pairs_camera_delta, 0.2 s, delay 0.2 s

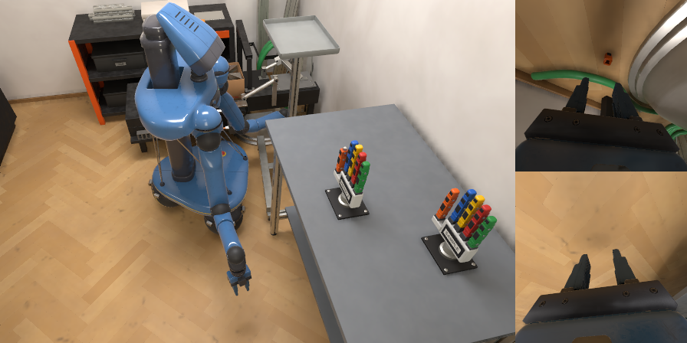R -72 525 1630, 8 82 57, 91 -30 30, 43. L 237 -268 2550, 29 46 84, -64 -55 53, 44. Base. Camera 1770, 1 -70 -72

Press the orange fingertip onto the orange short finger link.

R: position x=+0 y=+0 z=+0 | L: position x=+2 y=+22 z=+46 rotation rx=+4.1 ry=+4.8 rz=-1.9 | base forward=+0 left=+0 turn_left=+0.0
